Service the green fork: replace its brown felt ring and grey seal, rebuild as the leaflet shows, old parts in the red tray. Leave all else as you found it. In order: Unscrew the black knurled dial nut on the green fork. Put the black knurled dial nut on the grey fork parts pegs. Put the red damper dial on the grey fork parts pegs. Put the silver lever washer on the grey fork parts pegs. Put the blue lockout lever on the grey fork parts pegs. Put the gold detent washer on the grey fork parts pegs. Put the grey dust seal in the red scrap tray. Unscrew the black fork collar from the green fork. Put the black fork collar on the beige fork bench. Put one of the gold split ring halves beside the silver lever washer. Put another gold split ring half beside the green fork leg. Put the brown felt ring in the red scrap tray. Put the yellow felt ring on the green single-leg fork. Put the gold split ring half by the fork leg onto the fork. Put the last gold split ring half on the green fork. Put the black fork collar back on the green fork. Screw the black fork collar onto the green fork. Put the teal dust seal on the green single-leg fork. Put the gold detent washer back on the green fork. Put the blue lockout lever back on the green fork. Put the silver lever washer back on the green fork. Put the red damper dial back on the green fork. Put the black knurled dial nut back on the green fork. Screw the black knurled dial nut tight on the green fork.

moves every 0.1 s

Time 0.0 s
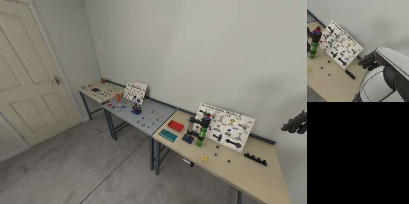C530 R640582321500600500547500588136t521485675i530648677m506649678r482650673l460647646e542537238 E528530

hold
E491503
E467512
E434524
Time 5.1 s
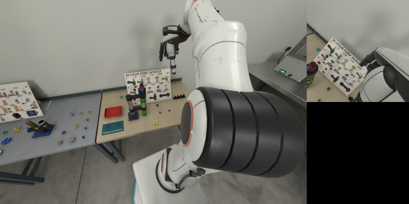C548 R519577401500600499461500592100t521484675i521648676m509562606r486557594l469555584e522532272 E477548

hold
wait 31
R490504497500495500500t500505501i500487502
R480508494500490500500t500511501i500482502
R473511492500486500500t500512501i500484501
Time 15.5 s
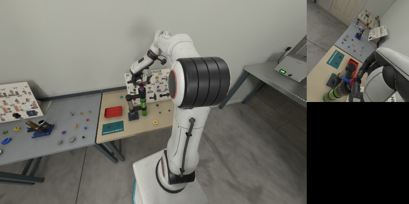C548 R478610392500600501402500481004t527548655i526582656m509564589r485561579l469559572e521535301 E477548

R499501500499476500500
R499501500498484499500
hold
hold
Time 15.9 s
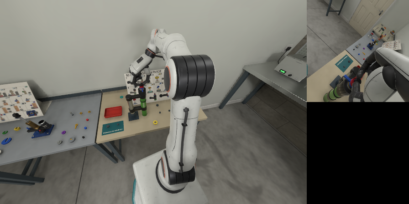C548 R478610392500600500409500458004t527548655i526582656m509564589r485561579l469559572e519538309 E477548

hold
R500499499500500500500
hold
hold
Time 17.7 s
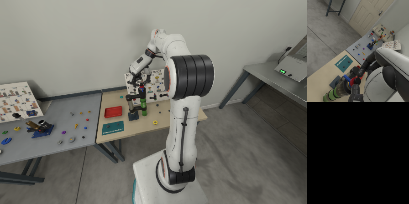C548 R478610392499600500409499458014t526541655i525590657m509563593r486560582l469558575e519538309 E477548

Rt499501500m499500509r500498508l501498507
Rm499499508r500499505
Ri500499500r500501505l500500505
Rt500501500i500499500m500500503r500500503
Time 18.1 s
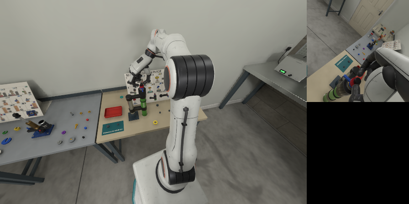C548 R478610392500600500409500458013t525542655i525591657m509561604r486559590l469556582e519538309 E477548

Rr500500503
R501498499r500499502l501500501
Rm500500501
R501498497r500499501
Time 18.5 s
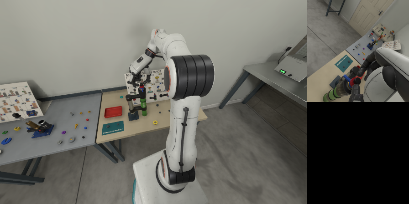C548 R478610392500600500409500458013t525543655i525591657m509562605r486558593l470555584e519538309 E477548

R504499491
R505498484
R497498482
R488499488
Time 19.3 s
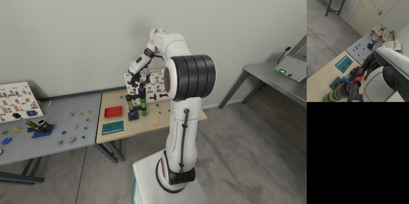C548 R477609391500600500409500458014t527541655i525591657m509561605r486557593l470556584e519537308 E477548

R499500501t496502499
hold
R497500501t498503499
R487500507
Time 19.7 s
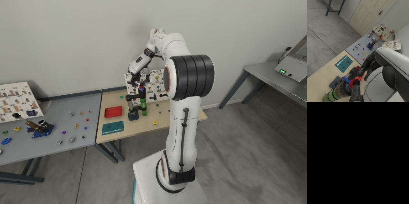C548 R477609392500600500409500458014t523541655i525591657m509561605r486557593l470556584e519538308 E477548

R484500513t499504499
R507501517
R531501515t501502499
R525500498t502499500
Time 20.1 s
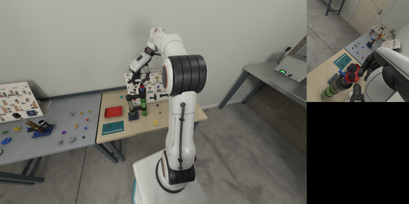C548 R479610398500600500409500458010t523545654i525591657m509561605r486557594l470556584e519540314 E477548

R508500480
R510499475
R516499478
R495500480i501495498
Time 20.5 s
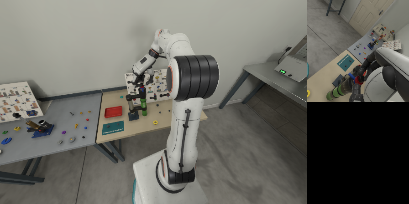C548 R484610390500600501409500458013t524543654i524593658m509562605r486557593l470556584e521537306 E477548

R472500484
R477499501
R493499519i499500500
R491500524
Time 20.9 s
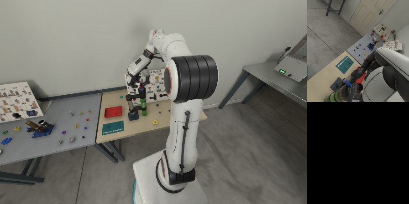C548 R477610390501600500409501459013t530542655i525590656m509562605r486557593l470556584e519537307 E477548

R485500522t493501500
R505500519t495505499
R529500515
R525499497t500501500
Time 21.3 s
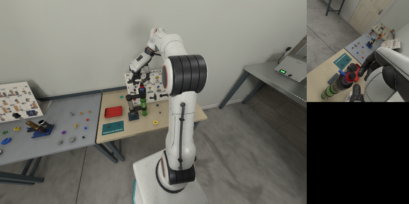C548 R480610398500600500409500458012t523543655i525591657m509562605r486557593l470556584e519540315 E477548

R508499479t501499500
R510498475i500499500
R516499478
R495500480i501495498
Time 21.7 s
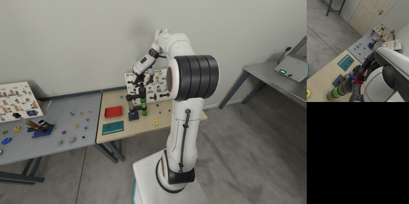C548 R484610390500600501409500458014t524543655i524593658m509562605r486557593l470556584e521537306 E477548

R471500484i501496498
R477499501i500499499
R493499519
R490499524t498501500
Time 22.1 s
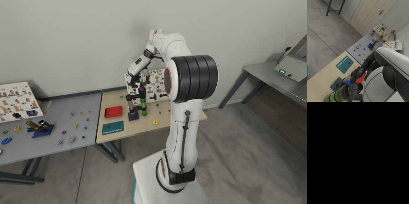C548 R477610390501600500409501459015t528540655i525590656m509561605r486557593l470556584e519537307 E477548

R485500520
R505500518t497505498
R530500515
R525499498t500501500
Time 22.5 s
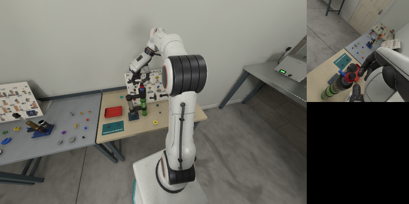C548 R480610398500600500409500458012t523543654i525590656m509561605r486557593l470556584e519540314 E477548

R508499480
R510498474t501500500
R516498477
R495499480i501495499
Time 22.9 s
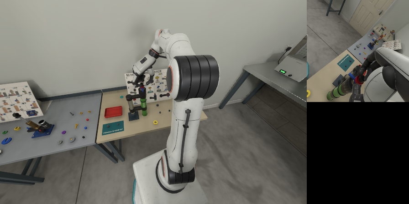C548 R484610390500600501409500458013t524543654i524593657m509562605r486557593l470556584e521536306 E477548

R470500482
R474500488i500499500
R491499495
hold
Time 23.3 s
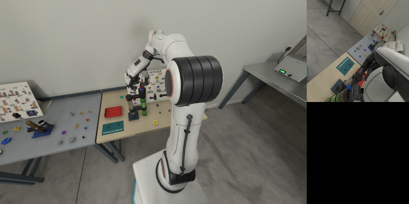C548 R476610385501600500409501458011t524543654i525590657m509561605r486557593l470556584e520535302 E477548

R501499499
R501499502
R503499513
R502500523
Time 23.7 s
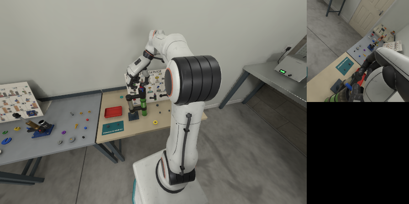C548 R476609387500600500409500458010t527544654i525590657m509561605r486557593l470556584e519536305 E477548

R491500524t497498501
R485500522t493500500
R505500519t495504499
R529500514t498503499
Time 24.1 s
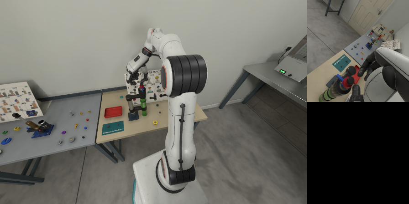C548 R476610397500600500409500458013t523542655i525590657m509561605r486557593l470556584e519540314 E477548

R524499496t501501500
R508499479
R510499475i500499499
R516499478
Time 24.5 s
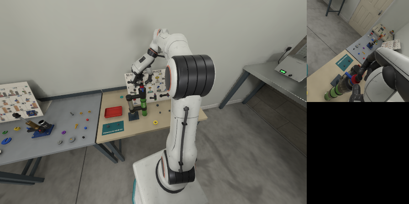C548 R483610392500600500409500459014t524543655i524595658m509562605r486557593l470556584e521537308 E477548

R495499480i501495498
R471499484i501496499
R475500501i500499500
R493499518
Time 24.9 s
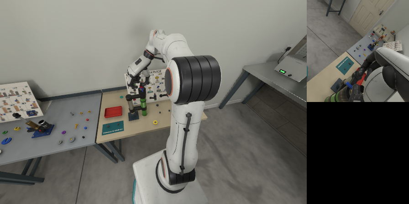C548 R477610388501600500409501458012t527542655i525590656m509561605r486557593l470556584e520536305 E477548

R490499523
R484500520t495502499
R505500518t497505498
R530499515
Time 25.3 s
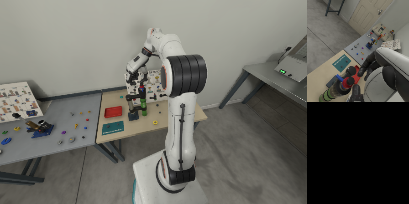C548 R475610397501600500409500458012t523543655i525590656m509561605r486557593l470556584e519540313 E477548

R525499497t501500500
R509499479
R510499475
R516499478
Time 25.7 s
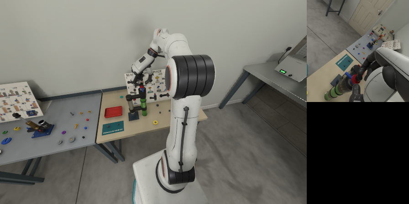C548 R483610392500600500409500459014t524543655i524595658m509562605r486557593l470556584e521537308 E477548

R494499480i501494498
R471499484
R476500501i500499500
R493499519i500501500
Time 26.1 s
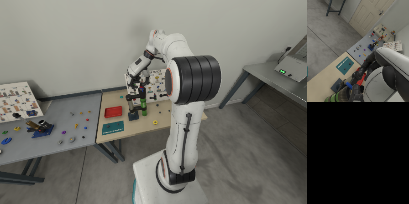C548 R477609388501600500409501458012t527542655i525590656m509561605r486557593l470556584e520536305 E477548

R490499523
R485500520t495503499
R506500518
R529500514t499503499
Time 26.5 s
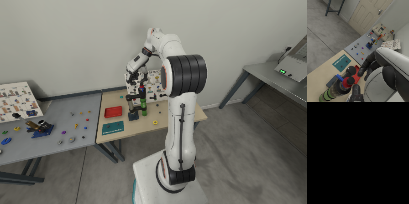C548 R476610397500600500409500458012t524543655i525591656m509562605r486557593l470556584e519540314 E477548

R524499497t501500500
R509499480
R510498475i500499500
R520499480i501495499
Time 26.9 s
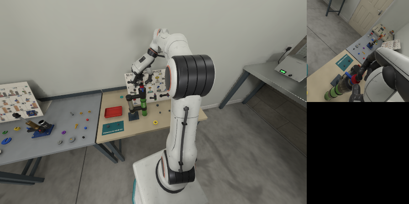C548 R482610392500600500409500459014t524543655i524595658m509562605r486557593l470556584e521537308 E477548

R517499490i501494498
Ri501495498
Ri500499500
Ri500501500
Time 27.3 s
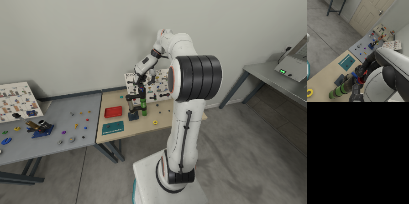C548 R486609390500600500409500458012t525543655i525589656m509562605r486557593l470556584e521536306 E477548

hold
hold
R488499493
R468499484
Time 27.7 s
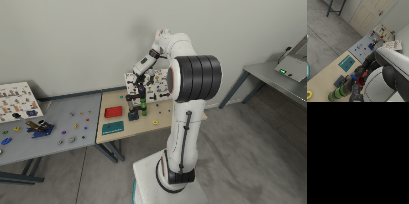C548 R482610388500600500409500458012t525543655i525591656m509562605r486557593l470556584e521536305 E477548

R469499492
R488499512
R494500523
R485500522t495501499
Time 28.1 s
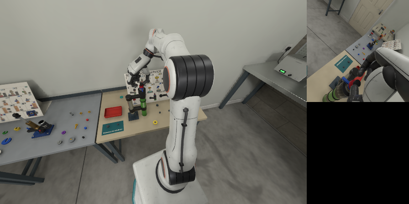C548 R475610393500600500409500458017t527538656i525591656m509562605r486557593l470556584e518538308 E477548

R493499519t495505498
R521499519
R531499507t500502500
R516499487
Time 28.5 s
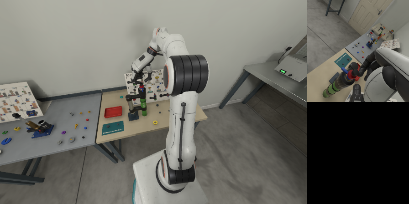C548 R481610397499600500409499458012t523544654i525592657m509562605r486557593l470556584e519540314 E477548

R507498476t501499500
R516499476t501499500i500497499
R507499480
R479500481i500496499
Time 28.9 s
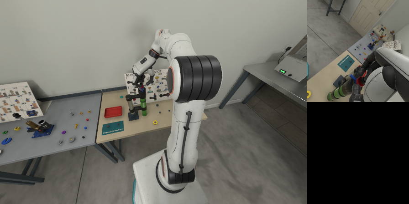C548 R482609388499600501409500459013t524543654i524591657m509561605r486557593l470556584e521536305 E477548

R471500491
R487499512i500499500
R495499523
R485500522t496502500i500501500
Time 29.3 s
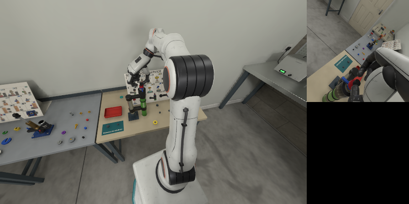C548 R475609393500600500409500458015t525539655i525590657m509561605r486557593l470556584e519538308 E477548

R491500518t497504499i500500499
R515500518t499504499i500499500
R526499507t500501500i500499500
R519499487t501500500
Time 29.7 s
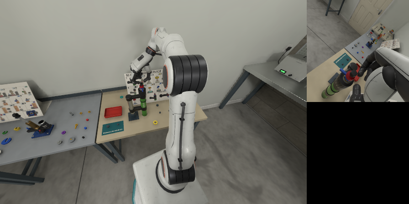C548 R480610397500600500409499458012t523543655i525590657m509561605r486557593l470556584e519540314 E477548

R514499476
R519498478
R511499481
R487500481
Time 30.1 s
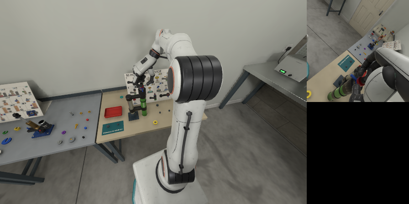C548 R483609388499600501409500458012t524543654i525591657m509561605r486557593l470556584e521536305 E477548

R475500492
R483499512
R487500523
R481500520
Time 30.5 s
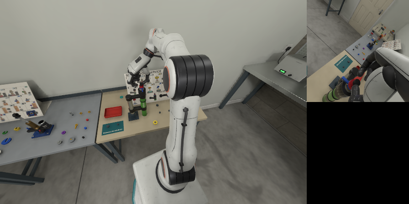C548 R475609393500600500409500458015t524540655i525591657m509561605r486557593l470556584e519538308 E477548

R487500513
R508499508
R519498500
R515499489
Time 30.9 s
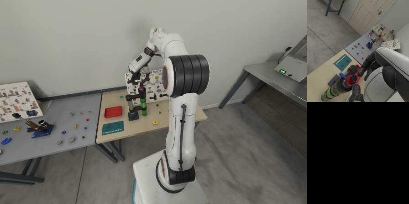C548 R477609395500600500409500458012t524543654i525591657m509561605r486557593l470556584e519539312 E477548

R507499487
R503499493
R501499498
hold
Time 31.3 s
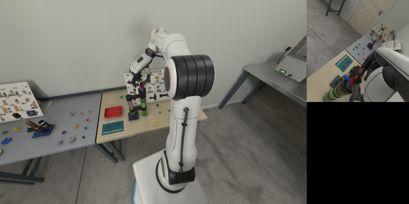C548 R479609392500600500409500458012t524543654i525591657m509561605r486557593l470556584e520538308 E477548

R500499499
hold
R500499498
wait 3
Rt500505500i500495500
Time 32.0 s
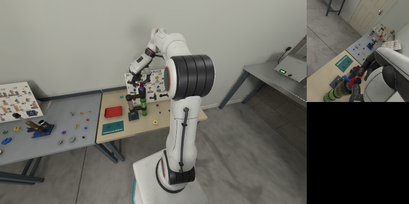C548 R478609392500600500409500458012t524543654i525590657m509561605r486557593l470556584e519538308 E477548

hold
Ri500495500
Rt500498500i501495500
Rt500497500i501495500
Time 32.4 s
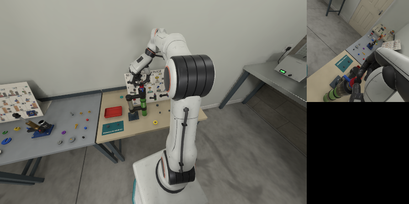C548 R478609392500600500409500458007t524545655i525584657m509561605r486557593l470556584e519538308 E477548

Rt500499499i500499499
Rt501504499i500499499m500500499r500500499l500500499
Rt501506498i501496497m500500496r500500496l500500496
Rt501506498i501495497m500500495r500500496l501501496
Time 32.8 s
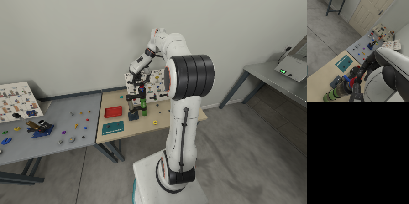C548 R478609392500600500409500458005t524546654i526583656m509562602r486557591l470556582e519538308 E477548

Rm500500495r500500496l501501496
Rt500505498i500495498m500500495r500500496l501501496
Rt500505499m500500496r500501496
Rm500500496r500501496l500501497
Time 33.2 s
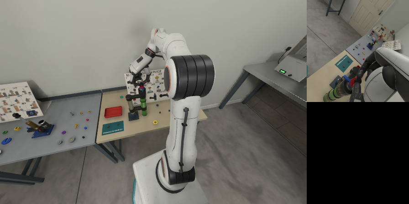C548 R478609392500600500409500458005t524547654i526583656m509562596r486558586l470557577e519538308 E477548

Rm500500496r500501496l500501497
Rt501505498m500500496r500501496l500501497
Ri501495498m500501496r500501497l500501497
R501498499r499502498l500501498
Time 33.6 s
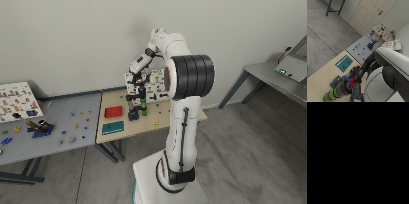C548 R478609392500600500409500458005t524547654i526583656m509562591r486559581l469559573e519538308 E477548

R501497499m500502498r499502498
R500497499
R500498499
hold
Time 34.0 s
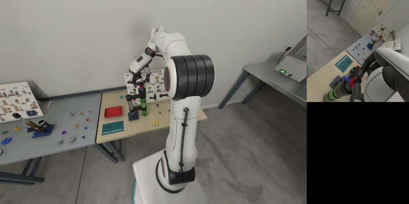C548 R478608392500600500409500458006t524547654i526583656m509564589r486560580l469559573e519538308 E477548

hold
R501495499
R501490499
R501485499
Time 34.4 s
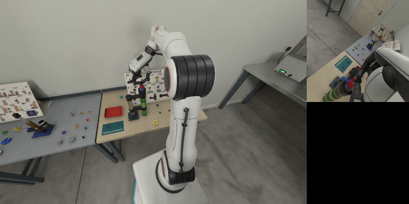C548 R478606392500600500409500458006t524547654i526583656m509564589r486560580l469559573e520537308 E477548

R502483500
R511482503
R523482508499501500500
R536488513
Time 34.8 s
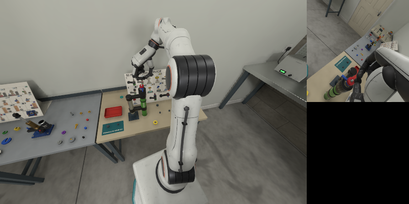C548 R485598395500600500409500459006t524547654i526583656m509564589r486560580l469559573e521538309 E477548

R544497516
R543512516499502499500
R536524513
R525537509500502499500
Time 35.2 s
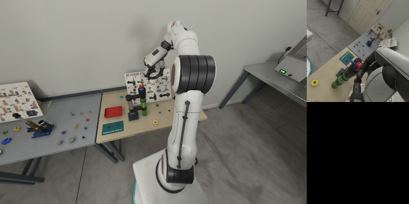C548 R502605401499600499408499461006t524547654i526583656m509564589r486560580l469559573e525541316 E477548

R517546506
R510551503500502499500
R507554501
R506555500501502500500
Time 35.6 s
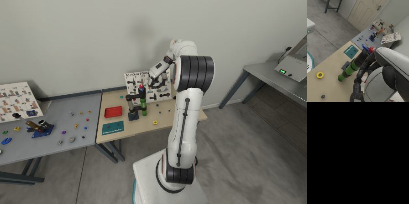C548 R506628403500600498407499463006t524547654i526583656m509564589r486560580l469559573e527542319 E477548

R505555501
R505555501501502500500
R505554501502502500500
R506554501502502500500
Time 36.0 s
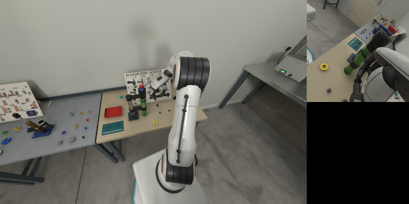C548 R508652404500600499406499466006t524547654i526583656m509564589r486560580l469559573e528546326 E477548

R506554501501502500500
R505554501501502500500
R504554500502502500500
R504553500
